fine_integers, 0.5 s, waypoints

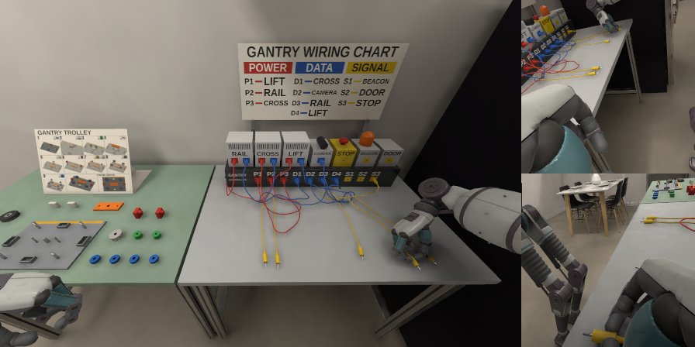R 511 -499 6, -60 -2 -80, -3 100 0, 0, tips 24 42 133, 27 69 135, 8 55 79. L 302 409 144, -22 -14 -97, -51 86 0, 12, tips 24 -35 133, 26 -81 136, 9 -54 93. Base. Head 0 37. Camera 205 0 603, 80 0 -60, 0 -100 0
51094,-49922,590,441,-24956,130,0,2447,4250,13251,2723,6921,13538,840,5522,7898,30152,40877,14413,7604,-27838,1076,1192,2423,-3524,13347,2598,-8117,13554,881,-5396,9266,0,0,0,-1,6471

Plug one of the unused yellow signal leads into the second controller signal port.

52268,-49943,4894,-2527,-24862,-829,0,2582,5041,12916,2868,6126,13150,842,5614,7831,30126,40900,14404,7605,-27840,1078,1194,2413,-3530,13346,2600,-8118,13550,882,-5397,9276,8,0,-2,-29,6471
